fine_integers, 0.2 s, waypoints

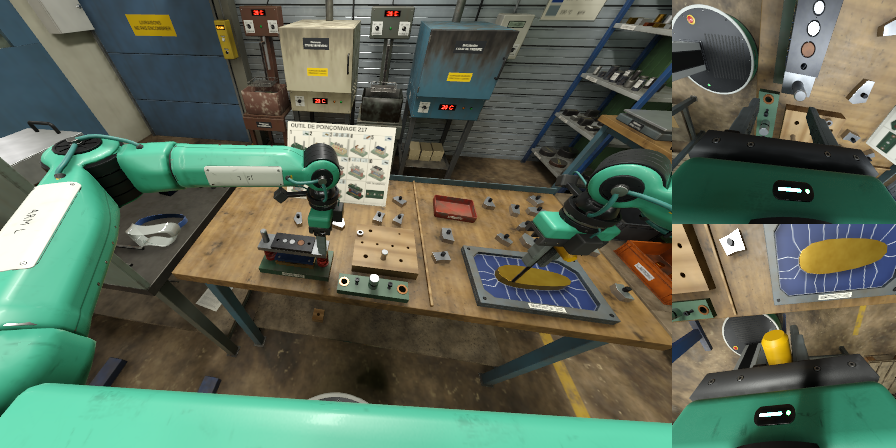R 436 -412 217, 0 0 -100, -2 -100 0, 19. L 514 49 174, -1 -1 -100, 100 -10 -1, 70. Base. Head 3 46. Camera 136 2 617, 69 4 -72, 5 -100 0
43617,-41214,21728,-31380,237,-31,1862,51366,4933,17397,23287,21075,-143,6993,0,0,0,510,7980

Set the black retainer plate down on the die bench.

43624,-41167,21775,-31391,239,-25,1129,53030,9900,17321,23314,21106,-127,7038,0,9,1,525,7977
